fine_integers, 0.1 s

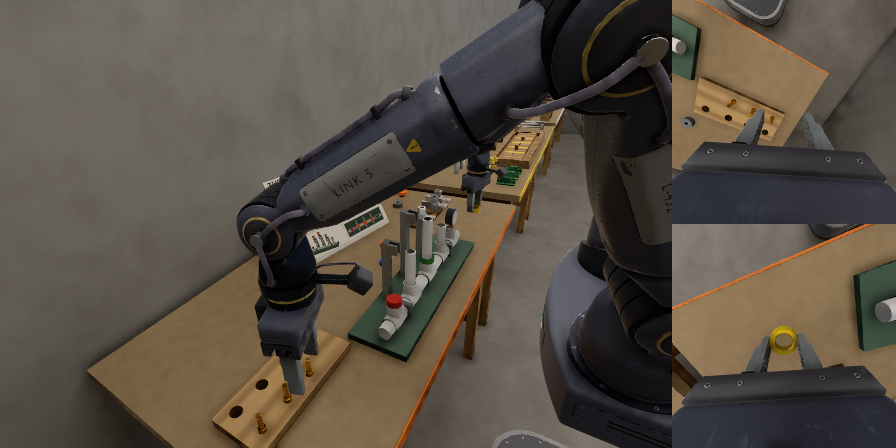R 448 -524 79, 0 0 -100, 26 97 0, 38. L 440 420 241, 0 0 -100, -36 93 0, 55. Base. Camera 182 667 628, 53 -72 -45, -83 -55 -9
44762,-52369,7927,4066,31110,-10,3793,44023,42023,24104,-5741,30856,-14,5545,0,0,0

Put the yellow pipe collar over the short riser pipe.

45015,-48772,12453,3660,31170,-7,2737,44039,42026,24100,-5739,30856,-22,5545,-2,2,-1
